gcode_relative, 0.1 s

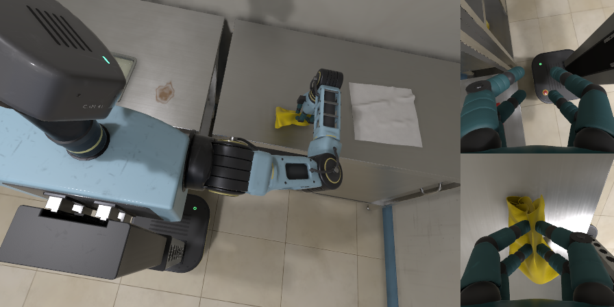R 444 -497 967, -1 0 -100, -100 -7 1, 3, tips 19 -15 130, 19 4 128, -19 5 131, -19 -13 131. L 197 74 885, -9 -57 -82, -99 17 -1, 31, tips 19 24 131, 19 -24 131, -19 -24 131, -19 24 131. Camera -83 -220 1822, 36 -3 -93, 16 -98 9

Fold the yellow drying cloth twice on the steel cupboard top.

T1 G91 G1 X0.1 Y0.0 Z0.4 A0.0 B0.0 C0.0 S0.0
T2 G91 G1 X0.0 Y0.0 Z0.0 A0.0 B0.0 C0.0 S31.9
